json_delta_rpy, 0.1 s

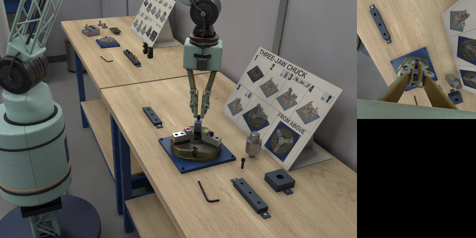R 563 -378 124, 0 0 -100, 87 -49 0, 10. Base. Camera 53 -1352 717, 35 79 -50, 92 -39 3

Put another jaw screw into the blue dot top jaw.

{"arm": {"position": {"x": -0.3, "y": -0.5, "z": -3.2}, "grip": 0.00}}
